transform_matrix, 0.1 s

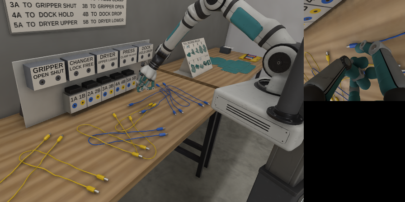R 707 173 96, 21 45 -87, -83 -39 -40, 32, tips 0 28 99, 15 -5 146, 16 22 108, -10 13 147, 14 5 118. Base. Camera -252 791 593, 71 -54 -45, -57 -82 9
matrix: 0.519 -0.828 0.209 0.707 -0.804 -0.391 0.448 0.173 -0.290 -0.401 -0.869 0.096; gripper: 0.032; thumb: 0.000 0.028 0.099; index: 0.015 -0.005 0.146; middle: 0.016 0.022 0.108; ring: -0.010 0.013 0.147; little: 0.014 0.005 0.118
base: 0.000 0.000 0.000

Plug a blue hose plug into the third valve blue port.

matrix: 0.747 -0.663 0.053 0.700 -0.595 -0.630 0.498 0.175 -0.297 -0.404 -0.865 0.086; thumb: 0.000 0.028 0.100; ring: -0.010 0.013 0.146; little: 0.016 0.005 0.116
